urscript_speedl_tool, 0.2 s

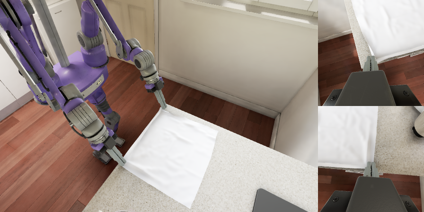R -142 668 302, 43 87 -25, -50 0 -86, 1. L 24 667 586, 37 87 -34, -67 0 -74, 1. Camera 1594, 0 75 66, 100 0 0

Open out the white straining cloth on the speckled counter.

speedl(in_tool([0.103, 0.000, -0.078, 0.09, 0.10, -0.15]), a=5) # right
rq_move(255) # right
speedl(in_tool([0.102, -0.015, -0.072, 0.04, 0.12, -0.08]), a=5) # left
rq_move(253) # left
